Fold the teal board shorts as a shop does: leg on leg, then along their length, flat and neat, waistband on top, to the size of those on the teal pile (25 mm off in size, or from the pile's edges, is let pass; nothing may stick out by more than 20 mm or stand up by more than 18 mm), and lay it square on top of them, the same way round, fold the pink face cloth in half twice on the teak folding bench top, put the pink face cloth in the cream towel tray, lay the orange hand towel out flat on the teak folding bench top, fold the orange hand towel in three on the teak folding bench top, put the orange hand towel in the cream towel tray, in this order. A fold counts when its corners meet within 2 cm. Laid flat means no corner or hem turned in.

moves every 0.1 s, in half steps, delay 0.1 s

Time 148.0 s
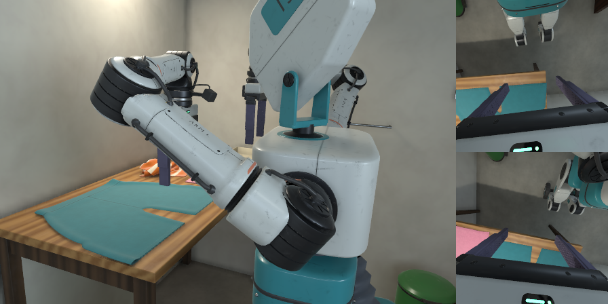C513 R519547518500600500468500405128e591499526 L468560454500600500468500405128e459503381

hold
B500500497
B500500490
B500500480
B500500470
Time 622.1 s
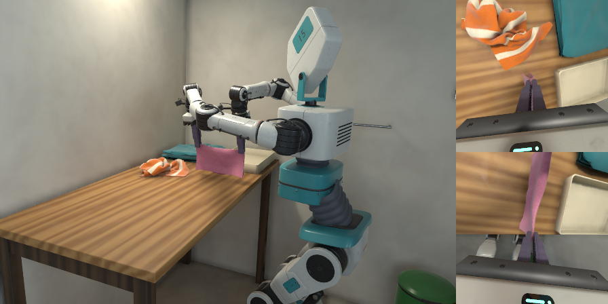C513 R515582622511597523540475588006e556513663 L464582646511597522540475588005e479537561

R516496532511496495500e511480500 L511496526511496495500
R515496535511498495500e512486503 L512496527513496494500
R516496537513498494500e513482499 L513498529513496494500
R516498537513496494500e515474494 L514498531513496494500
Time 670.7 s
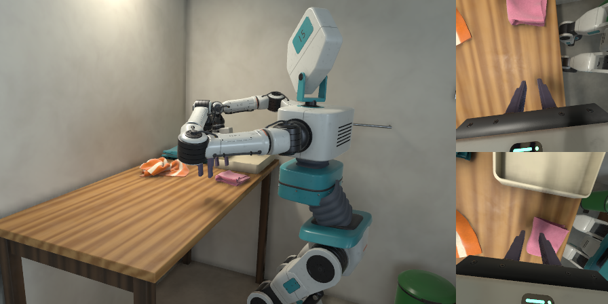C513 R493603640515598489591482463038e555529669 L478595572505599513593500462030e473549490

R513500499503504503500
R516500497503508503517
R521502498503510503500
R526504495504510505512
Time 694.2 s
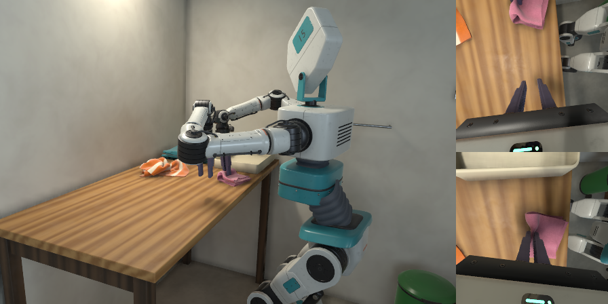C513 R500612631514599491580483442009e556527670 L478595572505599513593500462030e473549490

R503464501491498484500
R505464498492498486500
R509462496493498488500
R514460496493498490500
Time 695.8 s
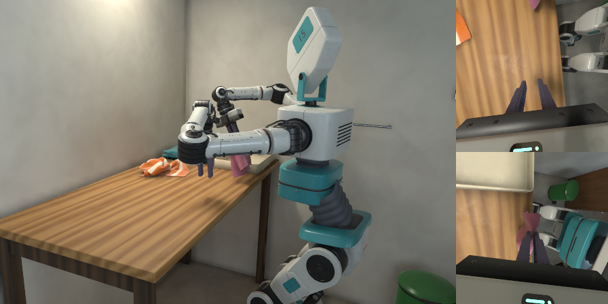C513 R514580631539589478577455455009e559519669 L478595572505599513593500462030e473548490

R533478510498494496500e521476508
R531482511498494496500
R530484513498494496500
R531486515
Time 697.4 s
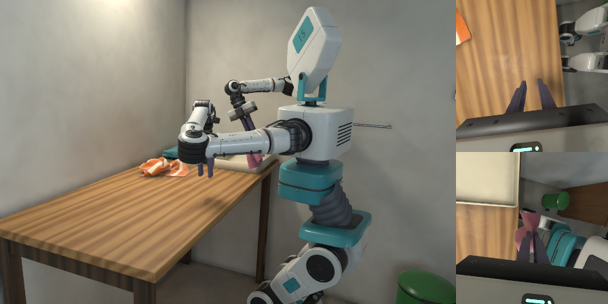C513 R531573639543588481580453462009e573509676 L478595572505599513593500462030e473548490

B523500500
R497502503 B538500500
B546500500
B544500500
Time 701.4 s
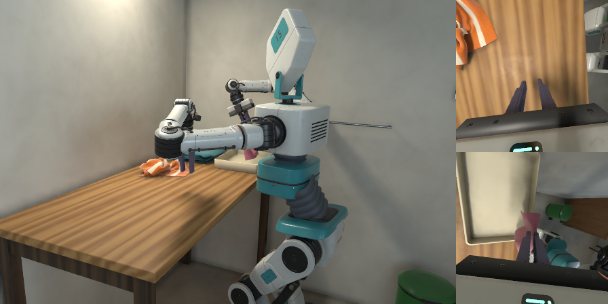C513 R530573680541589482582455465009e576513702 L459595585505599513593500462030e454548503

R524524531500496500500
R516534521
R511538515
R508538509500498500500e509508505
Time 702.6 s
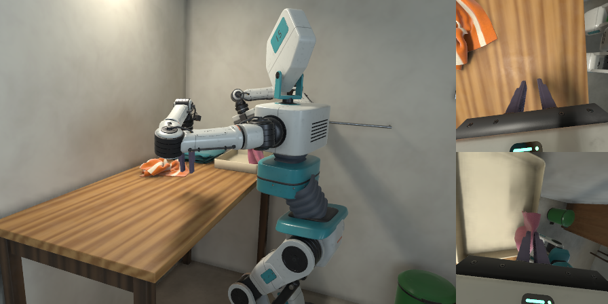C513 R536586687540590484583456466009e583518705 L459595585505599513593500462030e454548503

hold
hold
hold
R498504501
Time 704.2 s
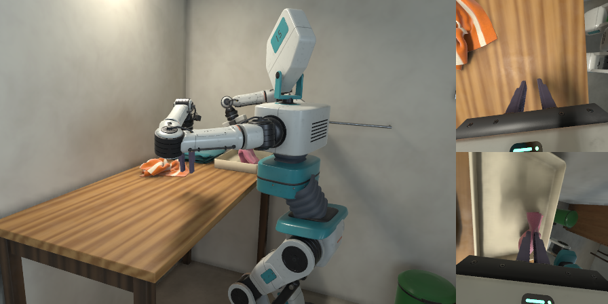C513 R524595692542589483583455467009e570523704 L459595585505599513593501462030e454548503

R474516511499500498500
R474518511499500498500
R475520509499500498500
R481520506499500498500
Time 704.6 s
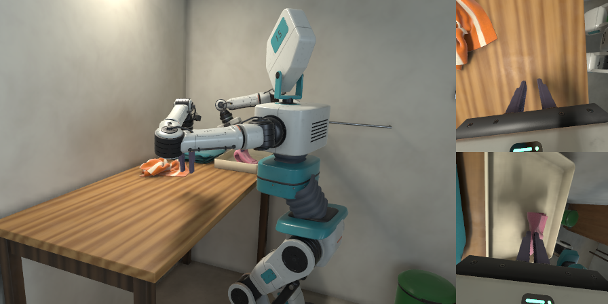C513 R517599695543588482582453467009e562526702 L459595585505599513593500462030e454548503

R487518506499498498500
R491512504499498498500
R495508502
hold
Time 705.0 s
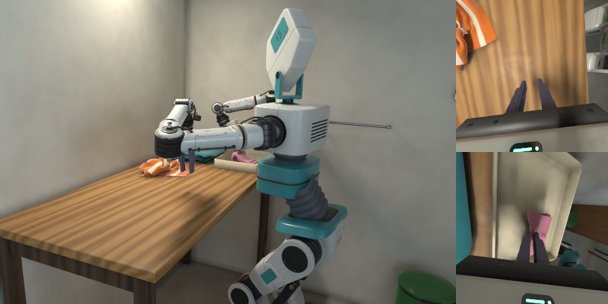C513 R514603696545587482581451468009e557528700 L459595585505599513593500462030e454548503

hold
hold
R498502501499500498500
R496506502498500496500
R493514503498500495500
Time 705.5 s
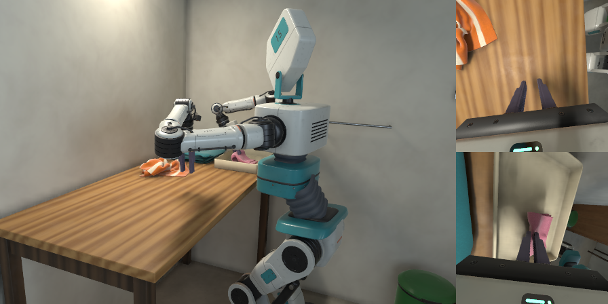C513 R514603696545587482581451468009e557529700 L459595585505599513593500462030e454548503

R491520504498500495500
R489524505499500492500
R489528505499500492500
R491528504497500493500
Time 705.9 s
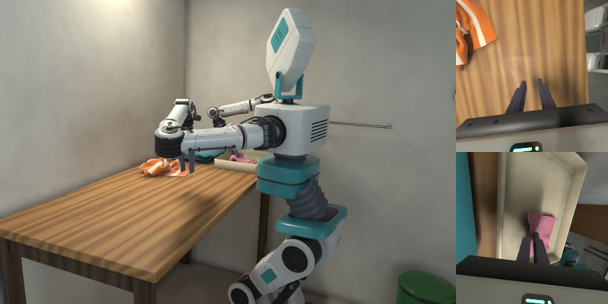C513 R512607697549585480579447468008e551533697 L459595585505599513593500462030e454548503

R495524504498500495500
R496516502498500496500
R498510501
R500506500499500498500
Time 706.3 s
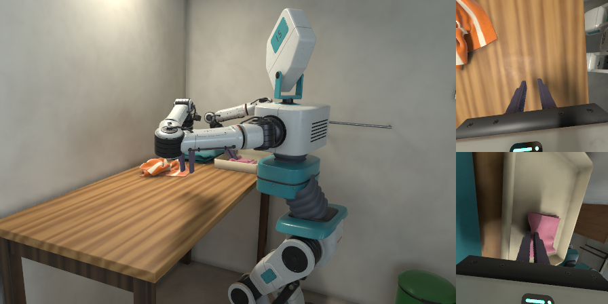C513 R510612697553582478576443469008e546538694 L459595585505599513593500462030e454548503

hold
hold
hold
R504496498500500500512
R507494497500500500523
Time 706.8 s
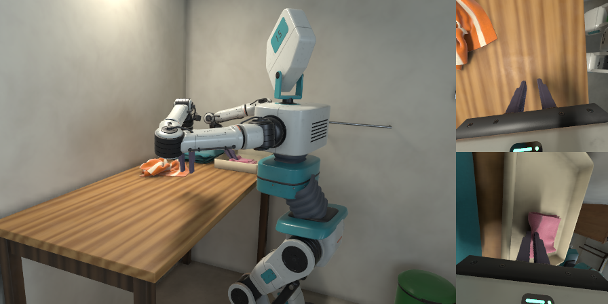C513 R511613697553582478576442469008e545539694 L459595585505599513593500462030e454548503

R509494496
R509494496
R505496498
R500496500501500502500
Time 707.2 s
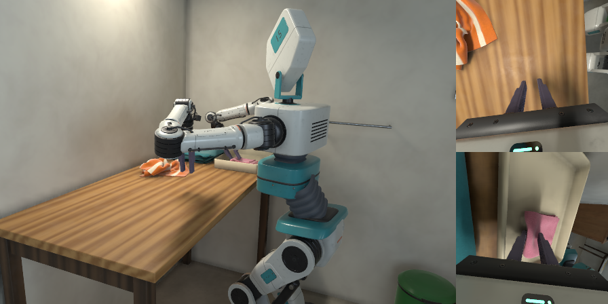C513 R513611697553582478576442469032e547537695 L459595585505599513593500462030e454548503

R493490503504500509500
R485482506508498518500
R482474508510498522500
R481468506509500525500
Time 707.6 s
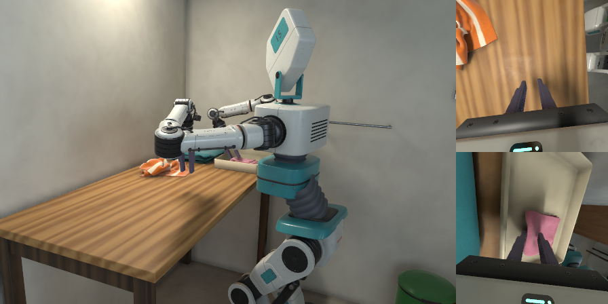C513 R510608698546587482581451467032e551534697 L459595585505599513593500462030e454548503

R485460506510500528500
R492452506512500527500
R500448500517498523500e561450510
R507450495522496521500
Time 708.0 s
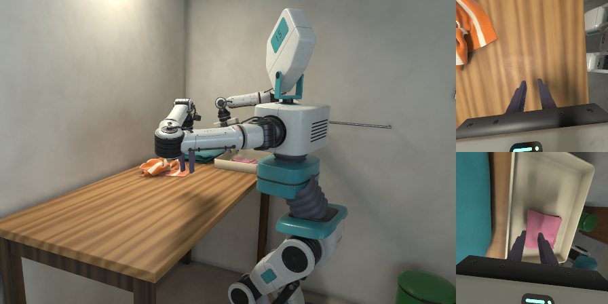C513 R508599699527596491589472464032e562525702 L459595585505599513593500462030e454548503

R514454492525498517500
R517464495523498514500
R512480497
R504494498503500501500
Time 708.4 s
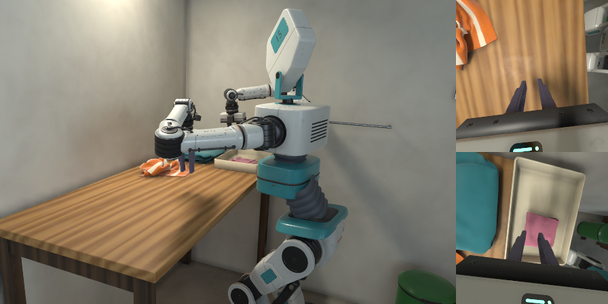C513 R511590697514599509592490463032e574516702 L459595585505599513593500462030e454548503

hold
hold
B500500501
B500500511
B501500528
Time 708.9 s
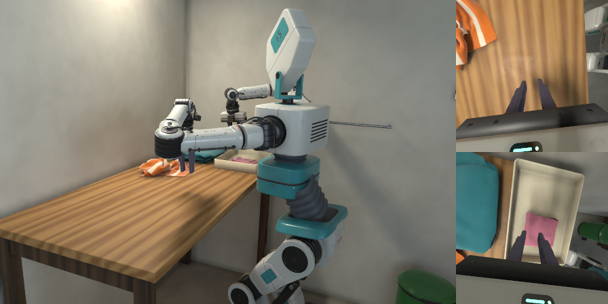C513 R511590697514599509592490463032e575515702 L459595585505599513593500462030e454548503

R499500498 L499500498 B503500544
R497500497 L498500496 B504500553
B503500553
B502500544
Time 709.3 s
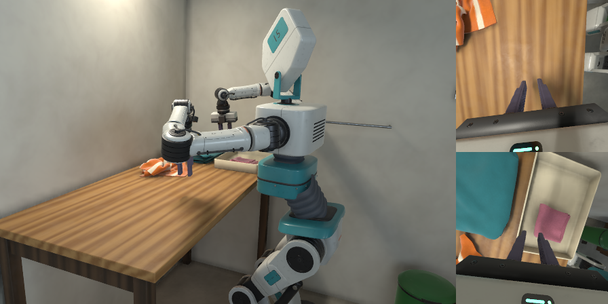C513 R495590690513599511596490474032e558515703 L457595572503599514597500474030e463548490

B501500528
L501500502 B501500511
R503502503 L500500504
hold
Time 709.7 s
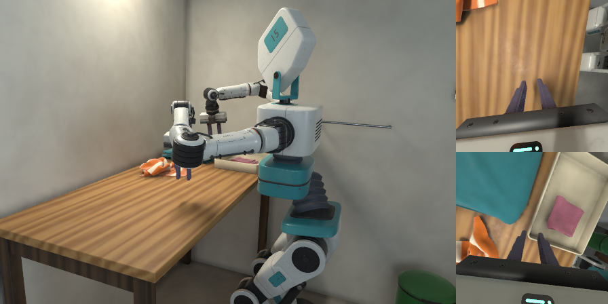C513 R484590682512598512598490483032e546515701 L458595561502599514599501483030e471548481

L500500500
hold
hold
hold
R498500501 L501500506
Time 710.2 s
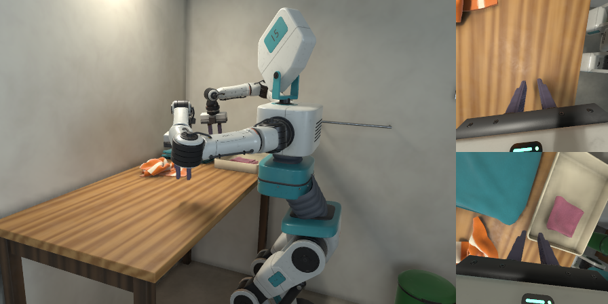C513 R485590683512599512598490483032e546515702 L458595562502599514599500483030e470548481

R496500502501498502503 L499500513498500501500
R495498502501496502500 L498500525498502501500
R491496504501494502500 L498500536496502500504
R486496504502492504500 L496500545494502501500
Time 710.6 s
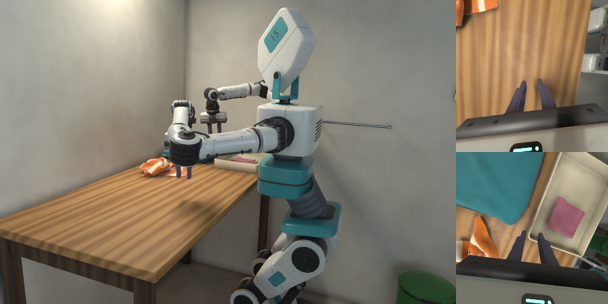C513 R484589683511599513598491485032e546515702 L458595566502599512598500482030e468549485

R483498505500492504500 L494500555495504502506
R481498506500492504500 L495500559495504502500
R481498506502490504504 L496500561495502502500
R481496506502490505500 L494500561495502502500
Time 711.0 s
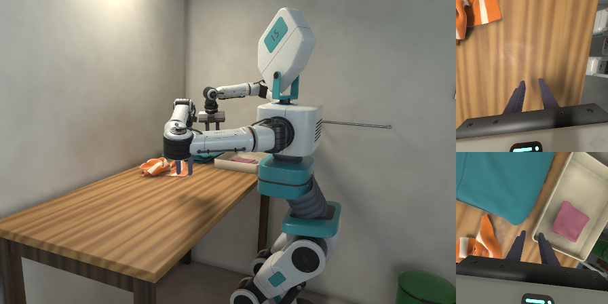C513 R480589684507599514599494491039e546515701 L457595578501600507598500480036e461548499

R479496507501490506500 L494500561496504502504
R479496507500490504500 L493500560496504502500e487484569
R479498507502490504503e497502499 L493502560494504501500e491468565
R477500508502492505500e494500496 L493500560495502502500e494470566
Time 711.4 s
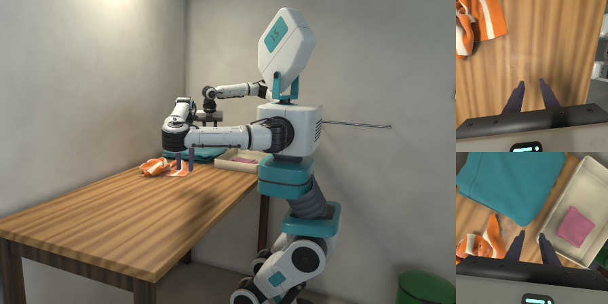C513 R476588686503599515600498499042e545516701 L455595592501600503597500477040e457546515

R477500508501492506500 L491500560496500502500
R477498508500492504500 L491502560
R475500509502492504500 L492504562501496502503
R475500509502492504500 L492506562501494502500
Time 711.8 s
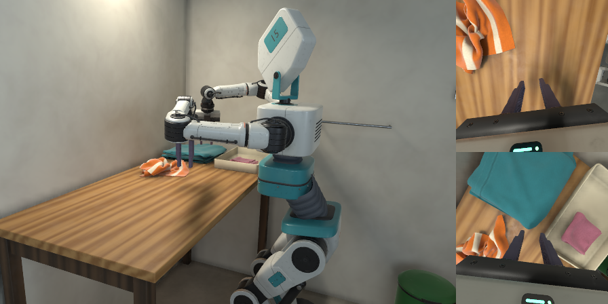C513 R470588688498599516600501506042e543516700 L454596605501600500597499477040e456542530

R475500509500492504500 L492508562501494502500
R474500509500494504500 L492512562501496502500
R473500512502494504500 L491514560503496501500
R472500510502492504500 L491514559502494499500
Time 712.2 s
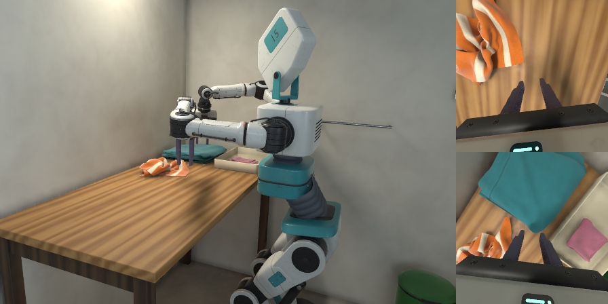C513 R465588690494599516599504511042e541517699 L452598619500600499598500481043e458542544

R474500509500492504500 L492514556500494500500
R478500510500494504500 L493512549501496502500
R482500508502496504500 L493510540
R486498504 L494508527503498501500
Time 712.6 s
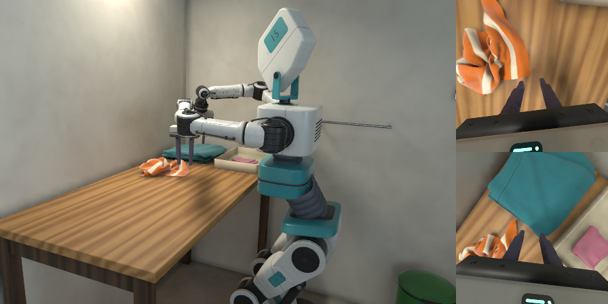C513 R459588692491598516598506516042e539518698 L450601631500600499599499485043e463542557

R492500501501498502500 L496504517
R496500502 L500502509
hold
hold
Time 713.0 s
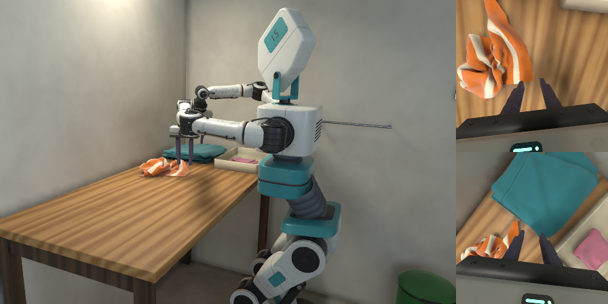C513 R458588693490598516598507518042e538518698 L450602634500600500599500486043e465543561

hold
L496504502500498500500
L491508504
L486516508
L486524513
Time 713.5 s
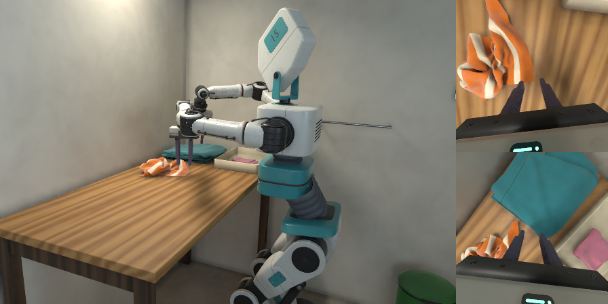C513 R458588693490598516598507518042e538518698 L449603634500600500599500487043e465543561

L485534511500498500500
L488540507499496503500
L493538505
L498532501
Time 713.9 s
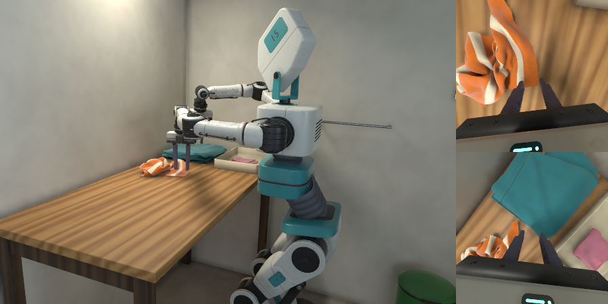C513 R458588693490598516598507518042e538518698 L446610637500600500599500488043e467546565

L500522500502500499500
L498514501
hold
L500502500
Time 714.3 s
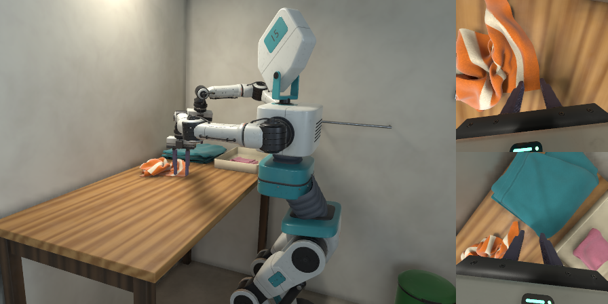C513 R458588693490598516598507518042e538518698 L445615637500600500599500488043e467549565

L502500499500500500497
hold
hold
L500500500500500500509
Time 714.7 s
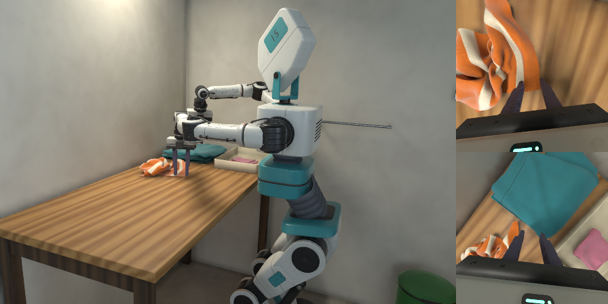C513 R458588693490598516598507518042e538518698 L445615637500600500599500488043e467549565

hold
hold
L500502500
L500504500
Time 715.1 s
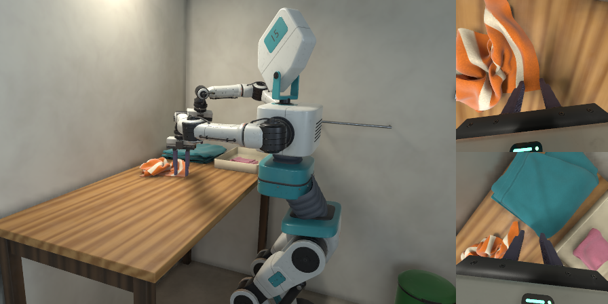C513 R458588693490598516598507518042e538518698 L445615637500600500599500488042e467549565

L500506500
L500506500
L500506500
hold
L500506500500500500494
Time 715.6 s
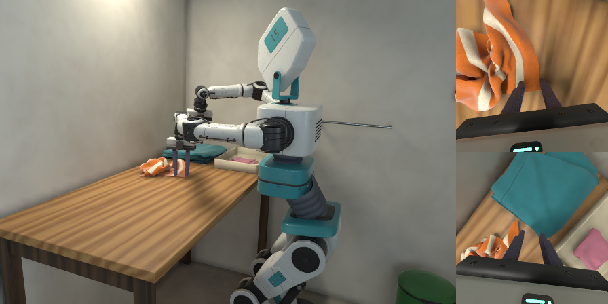C513 R458588693490598516598507518042e538518698 L445616637500600500599500488042e467549565

hold
hold
hold
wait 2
L500506500499500498496
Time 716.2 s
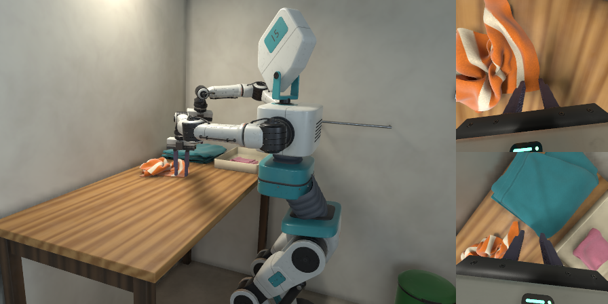C513 R458588693490598516598507518042e538518698 L445616637499600500599501488036e467549565

hold
hold
hold
L500506500500500500495
hold
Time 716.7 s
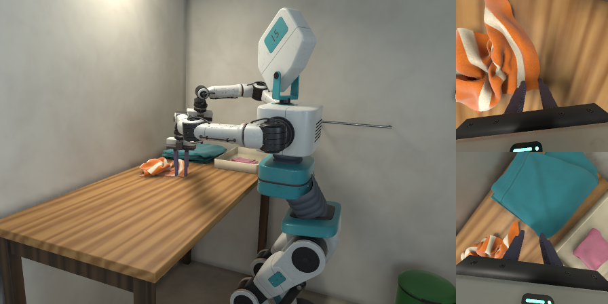C513 R458588693490598516598507518042e538518698 L445616637500600500599500488033e467549565

hold
hold
L502504499500500500495
hold
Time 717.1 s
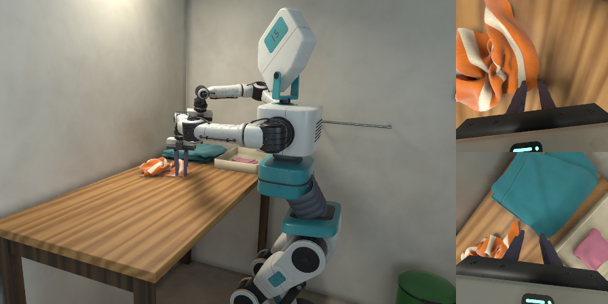C513 R458588693490598516598507518042e538518698 L445616637499600500599501489024e467549565

L500506500
L500506500499500498500
L502506499499500498495
hold
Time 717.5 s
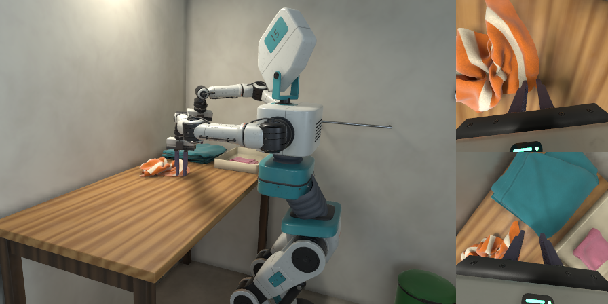C513 R458588693490598516598507518042e538518698 L445616637500600500599501489019e467549565

hold
hold
L502506499499500498495
hold
hold
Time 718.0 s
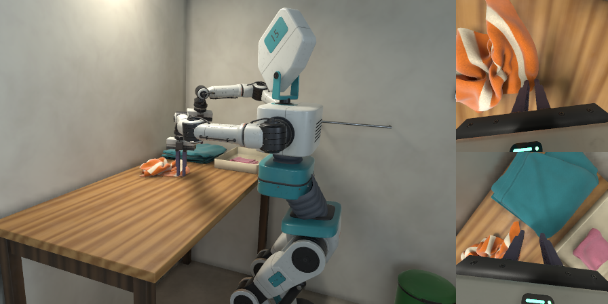C513 R458588693490598516598507518042e538518698 L445616637500600500599500489015e467549565

hold
L502506499500500500493
L502506499500500500493
hold
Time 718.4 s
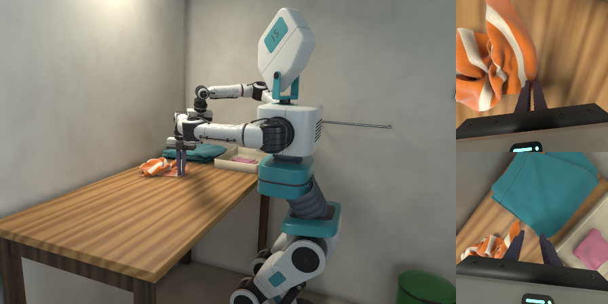C513 R458588693490598516598507518042e538518698 L445616637499600501599501489008e467549565

L500508500
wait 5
L500506500
hold
hold
hold
L500508500
hold
hold
hold
L500506500
hold
hold
hold
L500508500
hold
hold
hold
hold
L500506500
hold
hold
hold
L500508500
hold
hold
hold
hold
L500506500
hold
hold
hold
L500508500
hold
hold
hold
hold
L500506500
hold
hold
hold
L500508500
hold
hold
hold
hold
L500506500
hold
hold
L501502497
L502498495
L503494492497500499500
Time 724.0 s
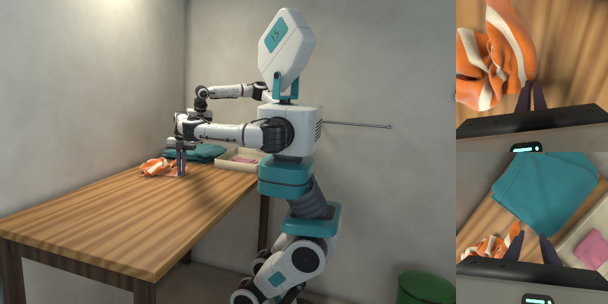C513 R458588693490598516598507518042e538518698 L445616637500600500599500488007e467549565

L505488487497500499495
L510484478
L513484470500498500500
L513488466500496500500
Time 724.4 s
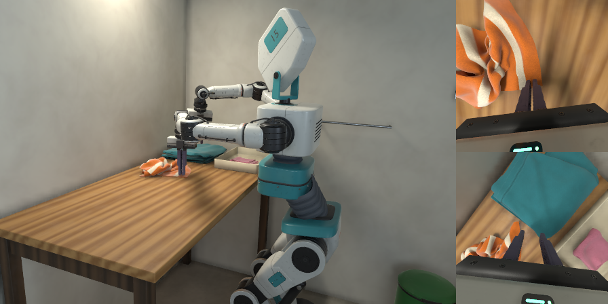C513 R458588693490598516598507518042e538518698 L446614635500600499599500488006e465548561

L508494479
hold
L500500500
L500500500500500500509
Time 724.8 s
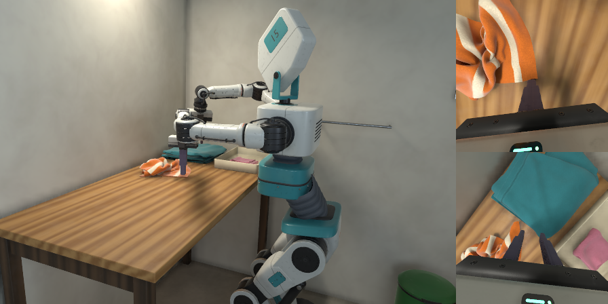C513 R458588693490598516598507518042e538518698 L449612629500600500600500490000e462548556

L499500503
L496500506500498500533
L496500511500496500500
L496500517500496500540
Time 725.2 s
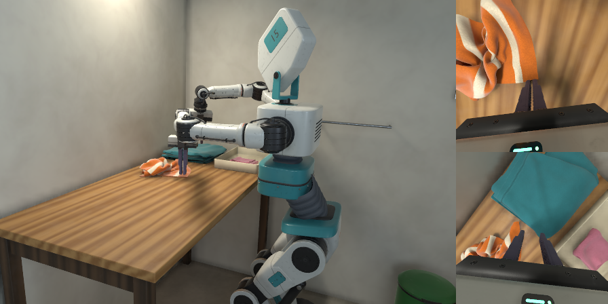C513 R458588693490598516598507518042e538518698 L448612630500600499600500491017e463548556

L495502524500496500527
L494504527502496499500
L495510519
L498514510
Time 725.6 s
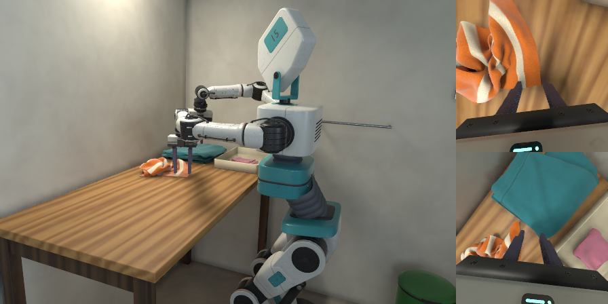C513 R458588693490598516598507518042e538518698 L447612635500600500600500494055e465548562

L499514503
L500512500
L500508500
hold
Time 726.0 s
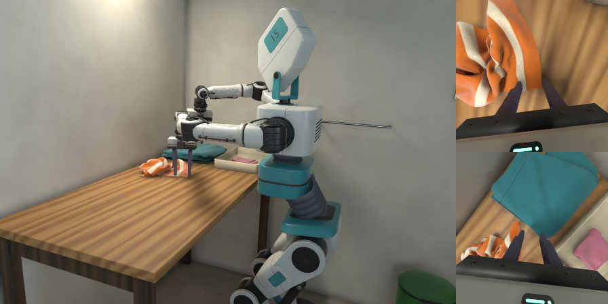C513 R458588693490598516598507518042e538518698 L447615636500600500600500494055e466549563

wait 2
L500502500
hold
L500504500
L500504500500498500500
hold
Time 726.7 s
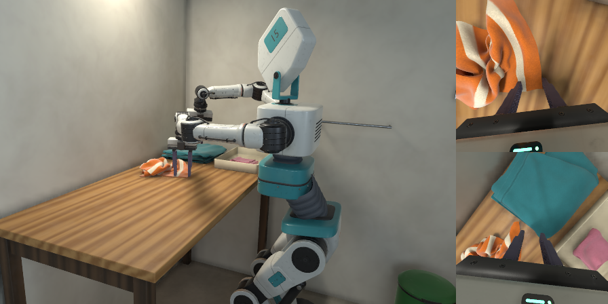C513 R458588693490598516598507518042e538518698 L447616636500600500600500494055e466549563

L500502500500500500493
L500504500
hold
L500504500500500500504
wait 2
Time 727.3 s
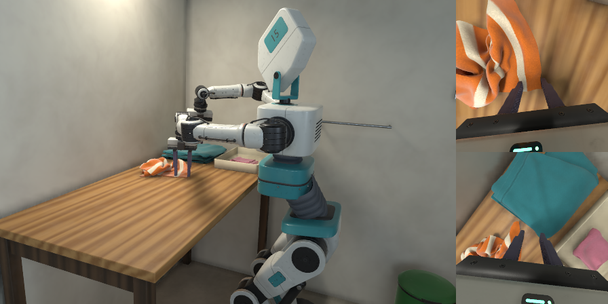C513 R458588693490598516598507518042e538518698 L447616636500600500600500495048e466549563

L500506500499500498495
hold
L500504500
hold
